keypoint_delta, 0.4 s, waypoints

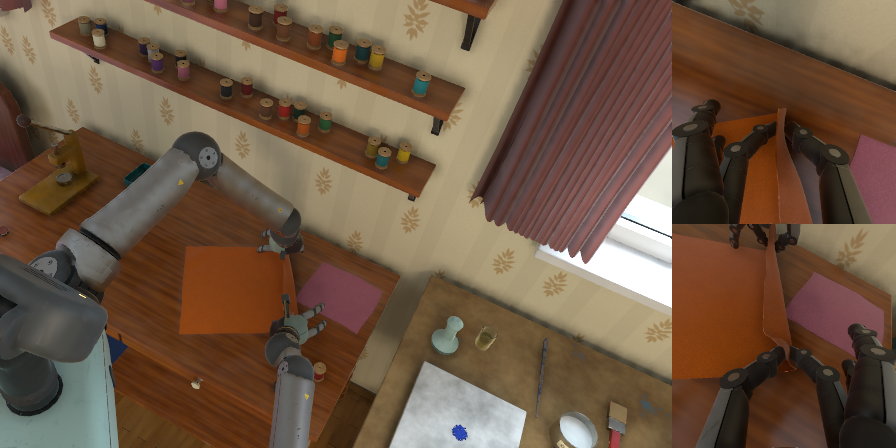R 71 1186 777, 11 63 77, 96 -26 8, 0, tips 0 -6 145, 23 78 145, 0 6 149, -23 78 145. L 43 1202 1029, 7 87 50, 99 0 -13, 0, tips 0 9 146, 23 -78 145, 0 -9 148, -23 -78 145. Camera 2016, 11 72 69, 99 -15 0

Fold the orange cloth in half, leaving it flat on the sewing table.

R467454489498491508498491509t500512495i500500500m500479489r500500500 L469440523488519459497519456t500485493i500500499m500522489r500500500
